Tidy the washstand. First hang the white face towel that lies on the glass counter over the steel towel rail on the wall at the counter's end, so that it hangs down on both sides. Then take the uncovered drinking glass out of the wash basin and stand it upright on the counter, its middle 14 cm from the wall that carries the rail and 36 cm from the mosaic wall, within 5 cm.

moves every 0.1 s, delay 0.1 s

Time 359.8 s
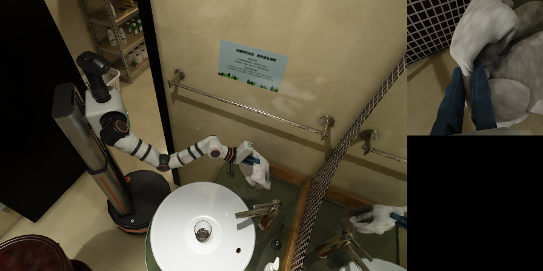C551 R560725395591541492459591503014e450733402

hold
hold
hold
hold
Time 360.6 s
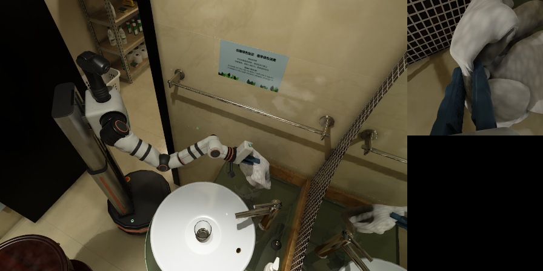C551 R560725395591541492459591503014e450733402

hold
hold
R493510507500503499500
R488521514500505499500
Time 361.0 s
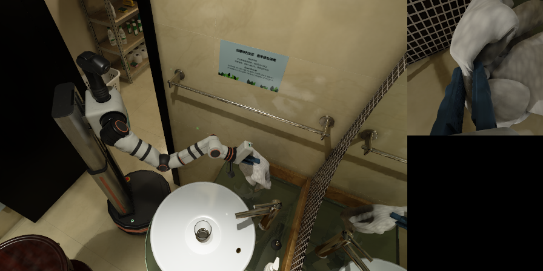C551 R560726395591541492459591503014e449735403

R486526517500506499500
R486528519500506499500
R485530520500506499500
R485531520500507499500
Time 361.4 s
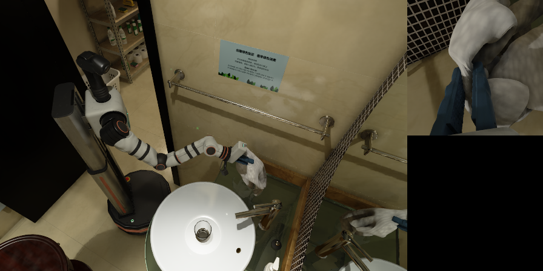C551 R554738403590541484460591507014e442742410

R485531519500507499500
R486531519500506500500
R486529517501505499500
R486528514501504498500
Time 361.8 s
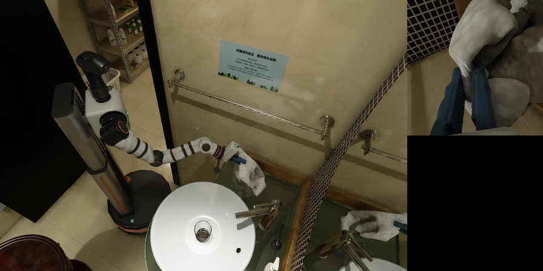C551 R548752411588540475461591510014e435747418

R485528512500503498500
R485526511500503497500
R485526510500502497500
R485526510499501497500
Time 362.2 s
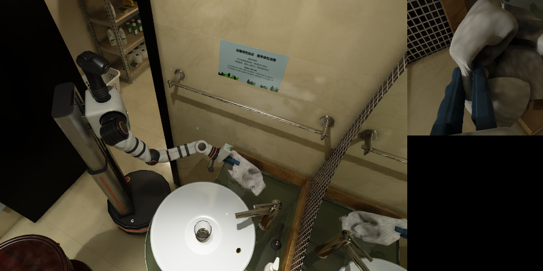C551 R542764416588538471464593512014e428750421

R484526509499500497500
R483526509500499497500
R482522508500498497500
R482518507500497497500
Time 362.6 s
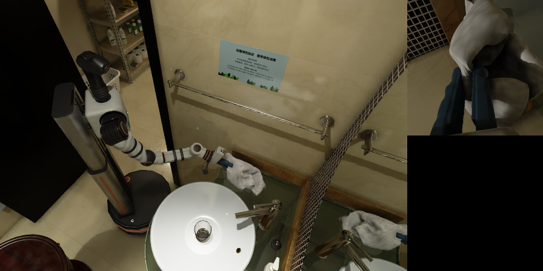C551 R535776420589534471468594511014e421753420

R481516507500496497500
R481515506499496497500
R482514505499496497500
R486512504499496497500
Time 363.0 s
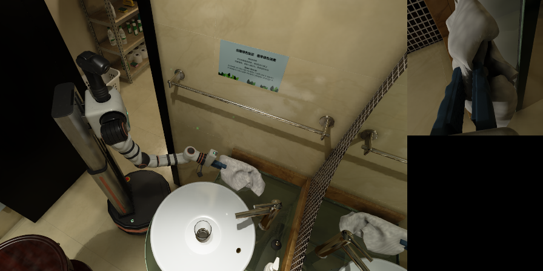C551 R527784423592531475470595508013e413755418

R492506502
hold
hold
hold
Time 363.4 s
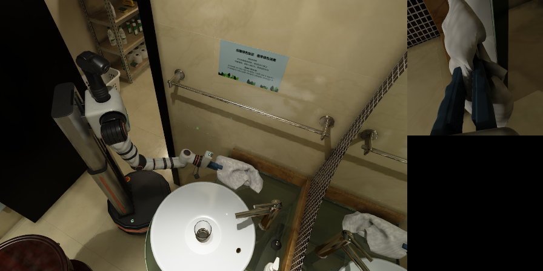C551 R524786424593529478472596507013e412756416

hold
hold
R500499500
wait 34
R499499500500500499534
hold
hold
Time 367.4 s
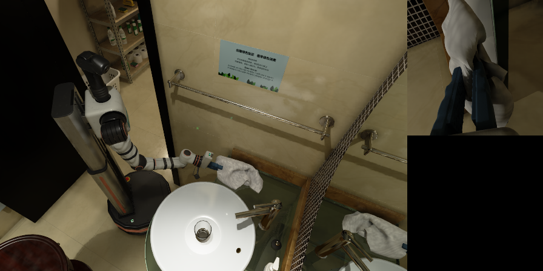C551 R524786423593529478472596507021e412756416

R500499501
hold
hold
R498499501
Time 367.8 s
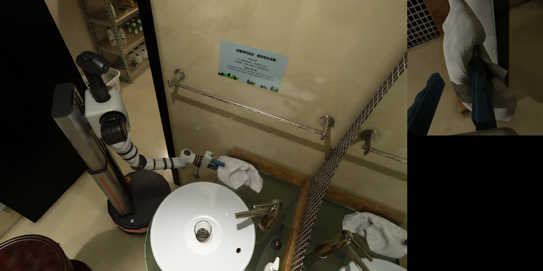C551 R524786424593529478472596507048e412756416

R495500502
R493500503
R492500503
R492500503
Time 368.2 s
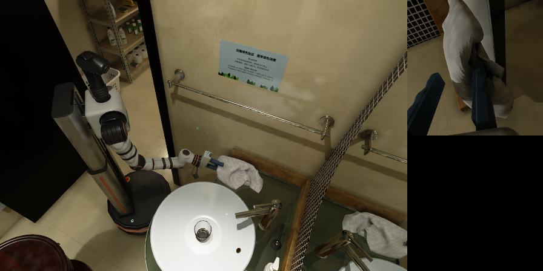C551 R522786424593529478472596507048e409756417

R495500502
R498500501
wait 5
R500500501
hold
hold
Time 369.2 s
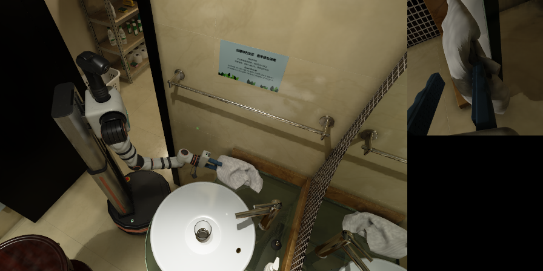C551 R521787425593529478472596507048e408756417

R499500501500500500488
R500500501
R500500501500500500475
hold
R500499500500500500478
